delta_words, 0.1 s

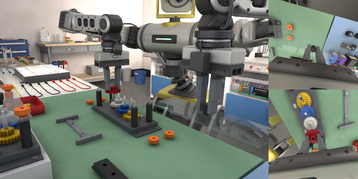R -77 186 739, 0 100 0, -85 0 -53, 26. L 150 150 424, 0 100 0, 58 0 -81, 17. Base. Camera 285, 0 26 97, 100 0 0

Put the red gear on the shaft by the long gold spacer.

R down 3 close 26 L up 1 tipaway 0 close 17 B500500500
